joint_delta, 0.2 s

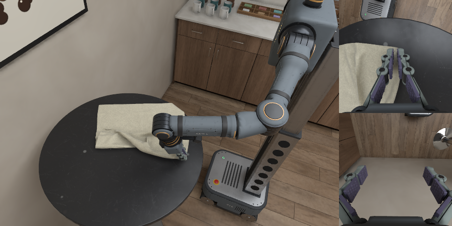R joints 3 143 112 142 -75 13, 402 -336 1417, 0 0 -100, 0 100 0, 106. L joints 1 72 70 84 -105 -2, 333 570 1125, -27 -28 -92, -32 93 -19, 7. Torso joints 942. Camera 223 1088 1908, 22 -65 -73, -93 -38 5

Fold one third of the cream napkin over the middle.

R499501500501501500500 L492521440639500487500
